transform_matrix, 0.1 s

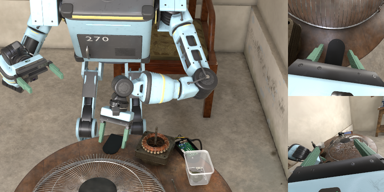R 508 -191 268, 75 66 -7, 66 -75 -4, 110. L 527 30 24, 43 -16 -89, -33 -94 1, 78. Camera 1764 115 1135, -81 2 -59, 0 100 3
right matrix: 0.078 0.661 0.747 0.508 0.017 -0.750 0.662 -0.191 0.997 -0.039 -0.070 0.268; gripper: 0.110
left matrix: 0.840 -0.328 0.432 0.527 -0.288 -0.945 -0.158 0.030 0.460 0.008 -0.888 0.024; gripper: 0.078

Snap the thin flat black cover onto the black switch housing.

left matrix: 0.840 -0.328 0.432 0.527 -0.287 -0.945 -0.158 0.029 0.460 0.009 -0.888 0.019
